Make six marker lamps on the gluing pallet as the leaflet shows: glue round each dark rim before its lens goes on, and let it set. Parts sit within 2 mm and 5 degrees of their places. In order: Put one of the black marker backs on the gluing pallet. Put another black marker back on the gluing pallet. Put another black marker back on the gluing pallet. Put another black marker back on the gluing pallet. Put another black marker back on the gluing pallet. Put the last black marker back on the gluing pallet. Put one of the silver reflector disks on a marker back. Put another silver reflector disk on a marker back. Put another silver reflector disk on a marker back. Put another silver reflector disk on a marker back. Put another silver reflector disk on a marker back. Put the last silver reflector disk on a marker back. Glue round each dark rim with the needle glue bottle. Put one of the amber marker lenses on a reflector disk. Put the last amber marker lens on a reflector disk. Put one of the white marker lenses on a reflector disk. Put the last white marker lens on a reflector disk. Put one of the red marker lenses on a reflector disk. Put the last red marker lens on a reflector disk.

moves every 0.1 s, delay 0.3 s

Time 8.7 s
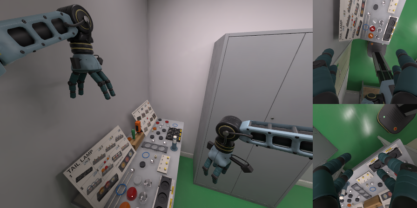C523 R561606326500600501417501444050t519467631i519533631m481533631r481467631e608535266 L441528345500600500599500490112t519566631i519434631m481434631r481566631e423509280 E506522

B523453552
R501500500 B525448556
B526445560
B528442564
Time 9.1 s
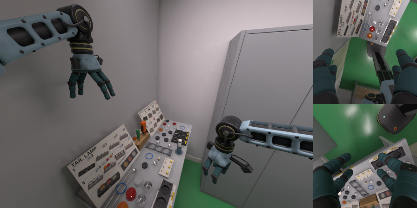C522 R561606326500600501417501444050t519467631i519533631m481533631r481467631e607535265 L441528345500600500599500490112t519566631i519434631m481434631r481566631e422509281 E506522

B530440567
B531437569
B532435571
B533434573
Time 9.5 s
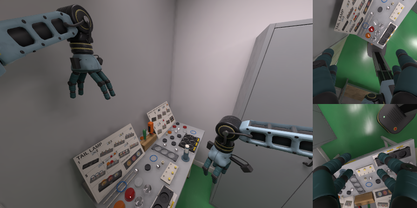C522 R561606326500600501417501444050t519467631i519533631m481533631r481467631e606535264 L441528345500600500599500490112t519566631i519434631m481434631r481566631e421509281 E506522

B534433575
B535432576
B535431577
B535431576
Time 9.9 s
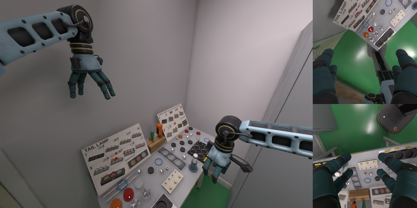C522 R561606326500600501417501444050t519467631i519533631m481533631r481467631e606535264 L441528345500600500599500490112t519566631i519434631m481434631r481566631e421509281 E506522

B534431576
B534432575
B534433574
B533435572
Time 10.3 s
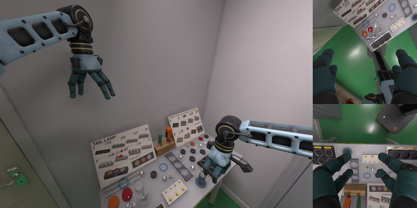C522 R561606326500600501417500444050t519467631i519533631m481533631r481467631e606535264 L441528345500600500599500490112t519566631i519434631m481434631r481566631e421509281 E506522

B532436570
B530439568
B529441565
B527444561
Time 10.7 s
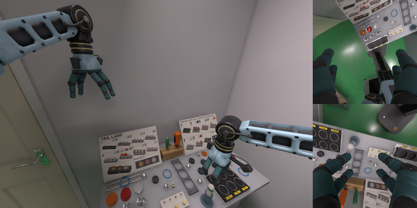C522 R561606326500600501417500444050t519467631i519533631m481533631r481467631e606535264 L441528345500600500599500490112t519566631i519434631m481434631r481566631e421509281 E506522

R498499498500500500500 B525447558
B523451554
R498499499 B522455550
B520459544
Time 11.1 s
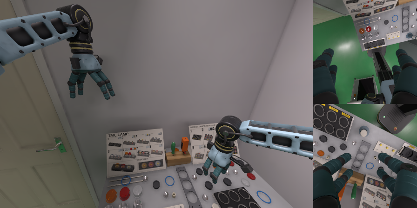C523 R561606326500600501417500444050t519467631i519533631m481533631r481467631e606535264 L441528345500600500599500490112t519566631i519434631m481434631r481566631e421509280 E506522

B517464540
B514468535
B512473530
B510478524
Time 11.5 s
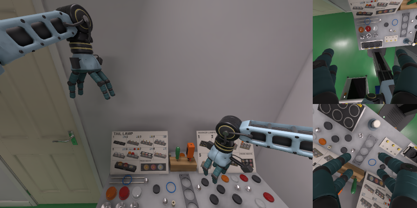C523 R561606325500600500417500444050t519467631i519533631m481533631r481467631e607535265 L441528345500600500599500490112t519566631i519434631m481434631r481566631e421509280 E506522

B508483518
B505488513
B503493507
B503495502
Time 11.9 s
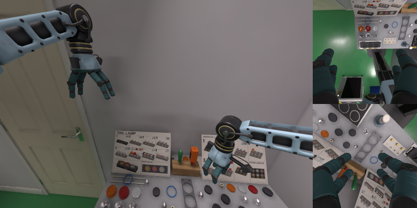C523 R561606325500600500417500444050t519467631i519533631m481533631r481467631e607535266 L441527345500600500599500490112t519566631i519434631m481434631r481566631e422509279 E506522

B508489500
B517477500
B526465500
B533456500
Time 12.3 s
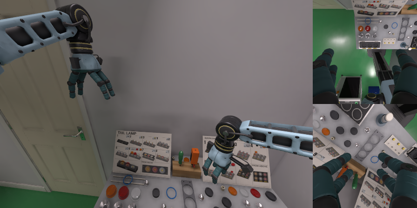C523 R561606325500600500417500444050t519467631i519533631m481533631r481467631e608535267 L441528345500600500599500490112t519566631i519434631m481434631r481566631e423509279 E506522

B536451500
B537449500
B535452500
B531459500
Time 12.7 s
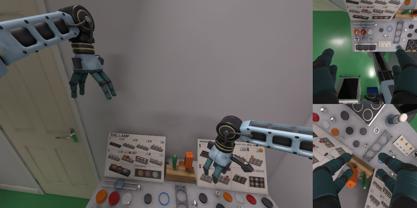C522 R562606326500600500417500444050t519467631i519533631m481533631r481467631e607535266 L442528345500600500599500489112t519566631i519434631m481434631r481566631e423509279 E506522

B524468500
B515480500
hold
hold
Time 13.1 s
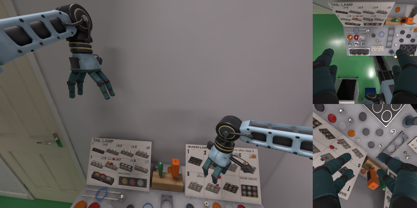C523 R560606325500600500417500444050t519467631i519533631m481533631r481467631e605535265 L441527344499600500599500489112t519566631i519434631m481434631r481566631e419509277 E506522

hold
hold
hold
hold
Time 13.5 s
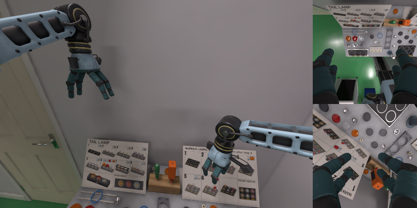C523 R560606325500600500417500444050t519467631i519533631m481533631r481467631e608535267 L440527344500600500599500490112t519566631i519434631m481434631r481566631e422509278 E506522

E498504
E487524
E471555
E454586
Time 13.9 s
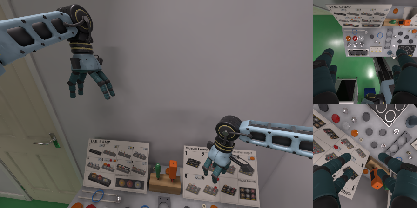C523 R561606326500600500417500444050t519467631i519533631m481533631r481467631e608535267 L441528345500600500599500490112t519566631i519434631m481434631r481566631e423509280 E506522

E445604
E447601
E459577
hold
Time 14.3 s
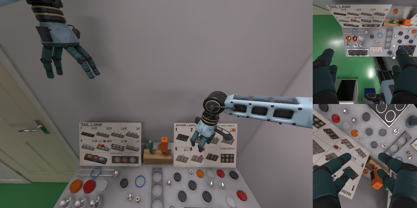C535 R549601333500600501424500435050t519467631i519533631m481533631r481467631e604530281 L428523338500600500600500501112t519566631i519434631m481434631r481566631e418504272 E499535

hold
L500499497
hold
hold
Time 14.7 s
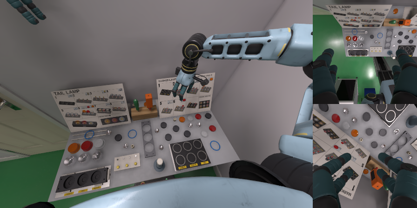C553 R532596343500600500436500423050t519467631i519533631m481533631r481467631e594525300 L411518329500600500598500517112t519566631i519434631m481434631r481566631e412499261 E490553

hold
hold
Re502507502
Re506520505
R500499498e509532507
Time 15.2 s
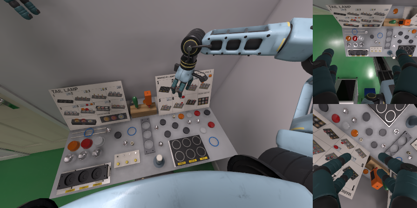C554 R531596344500600500436500423050t519467631i519533631m481533631r481467631e593524301 L411517328500600500598500518112t519566631i519434631m481434631r481566631e412499261 E490554

Re510540508
Re508543508
Re504543508
Re503542506
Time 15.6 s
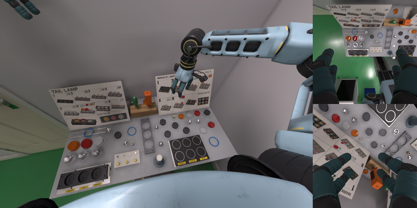C554 R531595344500600500436500423050t519467631i519533631m481533631r481467631e595529302 L411517328500600500598500518112t519566631i519434631m481434631r481566631e412499261 E490554

Re500544506
Re499540505
R501500499
hold
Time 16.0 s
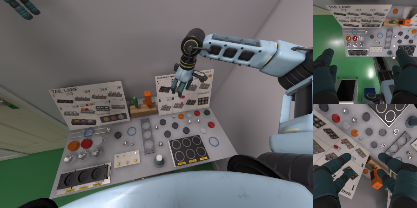C554 R531595344500600500436500423050t519467631i519533631m481533631r481467631e597541304 L411517328500600500598500518112t519566631i519434631m481434631r481566631e412499260 E490554

hold
hold
hold
hold
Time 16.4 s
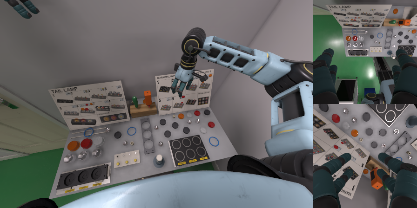C554 R531595344500600500436500423050t519467631i519533631m481533631r481467631e597551305 L411517328500600500598500518112t519566631i519434631m481434631r481566631e412499261 E490554

R500513498
R500528498
R501547497
R502560495
R503569492
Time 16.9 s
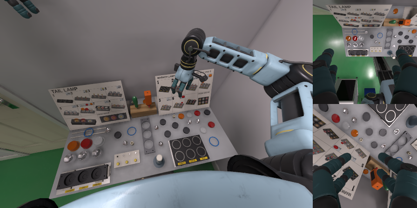C554 R531596344500600500436500423050t519467631i519533631m481533631r481467631e597551305 L411517328500600500598500518112t519566631i519434631m481434631r481566631e412499261 E490554

R504572489
R504573486
R505573484
R506573482
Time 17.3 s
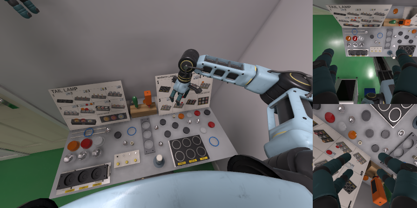C554 R531614343500600500436500423050t519467631i519533631m481533631r481467631e598557304 L411517328500600500598500518112t519566631i519434631m481434631r481566631e412499261 E490554

R506572481501499500500
R506572480 L500500498
R506569481
R505560484500499501500
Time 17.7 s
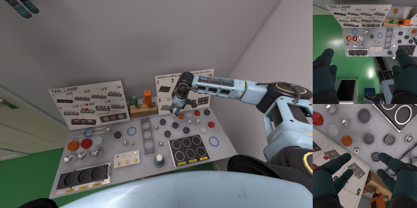C554 R533637338500600500436500423050t519467631i519533631m481533631r481467631e598565302 L411517328500600500598500518112t519566631i519434631m481434631r481566631e412499261 E490554

R504548489
R502531493
hold
R500506498501500500500
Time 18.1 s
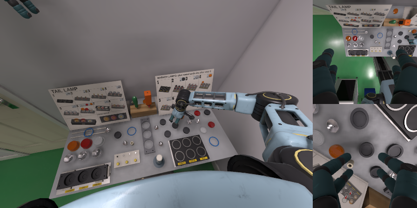C554 R534657333500600500437500422050t519467631i519533631m481533631r481467631e597573300 L411517328500600500598500518112t519566631i519434631m481434631r481566631e412499261 E490554

hold
hold
hold
R500508499t500505500i500495500m500495500r500505500
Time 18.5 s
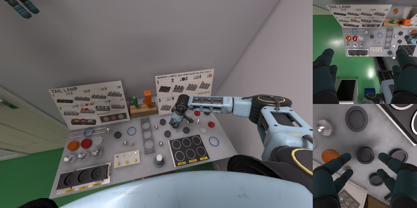C554 R535663332500600500437500422050t519467631i519533631m481533631r481467631e596576300 L411517328500600500598500518112t519566631i519434631m481434631r481566631e412499261 E490554

R499517498
R499524498t500505500i500495500m500495500r500505500e490508502
R499526498t500505500i500494500m500494500r500506500
R500522498t500505500i500494500m500494500r500506500
R500516498t500505500i500494500m500494500r500506500
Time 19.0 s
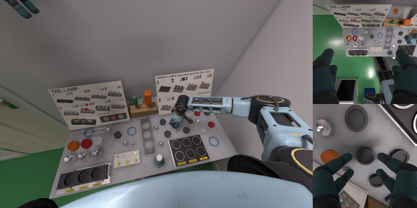C554 R535665332500600500437500422044t519470631i519530631m481530631r481470631e596577300 L411517328500600500598500518112t519566631i519434631m481434631r481566631e412499261 E490554

R500509498t500506500i500494500m500494500r500506500
Rt500506500i500494500m500494500r500506500
Rt500501499i500498499m500498499r500502499
Rt500503499i500494498m500494498r500506498
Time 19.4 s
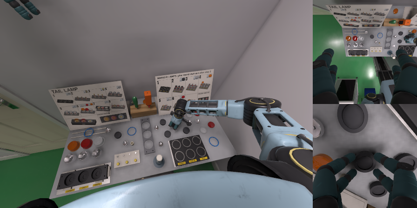C554 R534673332500600500437500422032t519476631i519524631m481524631r481476631e593580300 L411517328500600500598500518112t519566631i519434631m481434631r481566631e412499260 E490554

hold
hold
Ri500495499m500495499
hold
hold
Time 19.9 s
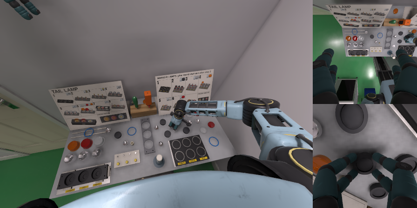C554 R534674332500600500437500422028t519478631i519522631m481521631r481478631e593581300 L411517328500600500598500518112t519566631i519434631m481434631r481566631e412499261 E490554

R501499499
R501490497
R503479493
R509470480
R516468465
R523474451
R527481443
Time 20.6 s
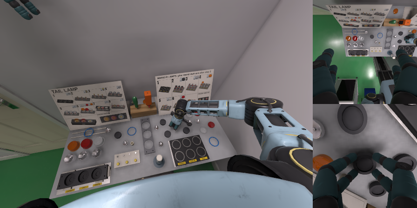C554 R535671331500600500437500422028t519478631i519522631m481522631r481478631e594580300 L411517328500600500598500518112t519566631i519434631m481434631r481566631e412499260 E490554

R529490439
R528497440
R523503450
R516508462
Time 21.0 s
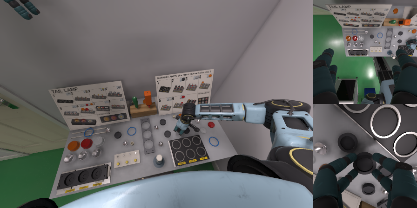C554 R541663318500600501437501422028t519478631i519522631m481522631r481478631e604575294 L411517328500600500598500518112t519566631i519434631m481434631r481566631e412499261 E490554

R510507477
R505505488
hold
hold
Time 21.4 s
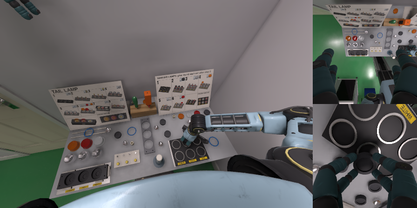C554 R548664303500600501437500422028t519478631i519522631m481522631r481478631e612572285 L410517328500600500598500518112t519566631i519434631m481434631r481566631e412499261 E490554

hold
hold
R499503498e497499505
R498507497e496502505
R498509497
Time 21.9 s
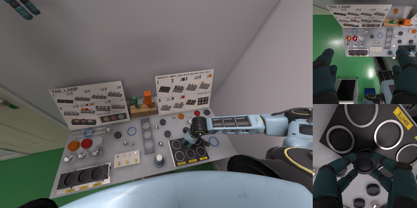C554 R549665301500600500437500422028t519478631i519522631m481522631r481478631e613572284 L411517328500600500598500518112t519566631i519434631m481434631r481566631e412499261 E490554

R499509498
R499507498
R499506498
hold
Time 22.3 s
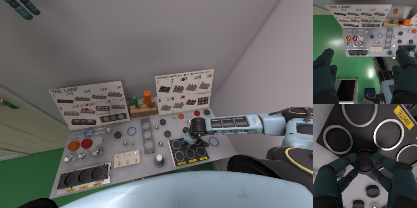C554 R549667301500600500437500422028t519478631i519522631m481522631r481478631e612572285 L411517328500600500598500518112t519566631i519434631m481434631r481566631e412499261 E490554

hold
hold
R500501499500501500500t500502499i500496499m500496499r500504499
R500501499500502500500t500501500i500499500m500499500r500501500
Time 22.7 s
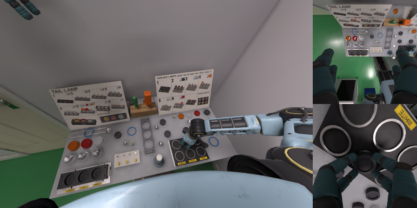C554 R548669301500600500437500422028t519478631i519522631m481521631r481478631e612573285 L411517328500600500598500518112t519566631i519434631m481434631r481566631e412499261 E490554

R500501499500503500500t500499500i500501500m500501500r500499500
R500500499500504500500t500497500i500504500m500504500r500497500
R500498499500504500500t500495500i500506500m500505500r500495500
R500495500500504500500t500489500i500512500m500512500r500488500
R501487503500506500500i500509500m500509500r500490500
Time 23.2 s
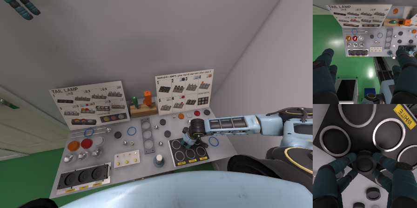C554 R548669301500600500436500423030t519477631i519523631m481522631r481477631e612573285 L411517328500600500598500518112t519566631i519434631m481434631r481566631e412499261 E490554

R502481509500509500500t500494500r500493500
R505480524500516500500t500499500i500502500r500498500
R508485538500523500500
R510494549500528500500
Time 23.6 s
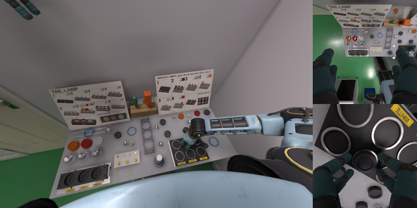C554 R549667301500600500432500427049t519467631i519532631m481532631r481468631e612573285 L411517328500600500598500518112t519566631i519434631m481434631r481566631e412499261 E490554

R510502552500529501500
R508510543500525501500
R506514531501520500500
R503512517501512500500
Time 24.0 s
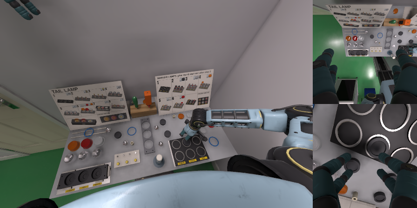C554 R551663312500600500417500445050t519467631i519533631m481533631r481467631e612571285 L410517328500600500598500518112t519566631i519434631m481434631r481566631e412499261 E490554

hold
hold
hold
hold
